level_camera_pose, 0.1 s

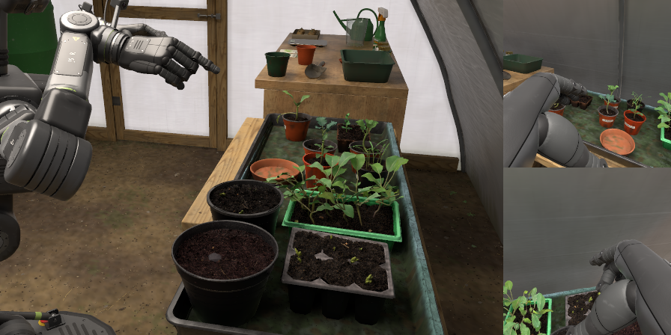R -101 221 899, 71 65 28, 64 -43 -63, 71, tips 15 -12 123, 16 104 124, 6 44 81, -10 40 74, -21 38 76. L -273 270 1366, 65 60 -47, -75 41 -52, 96, tips 15 12 123, 21 -106 124, 4 -106 125, -13 -107 122, -28 -104 102. Camera 617, 1 41 91, 100 -2 0
R475555475571565528564457437071t500500500i500500500m500500500r500500500l500500500 L432567591565560453425541448096t500500500i500500500m500500500r500500500l500500500

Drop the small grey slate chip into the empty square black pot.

R475555475571565528564457437072i500501500m500499494r500500496l500501486
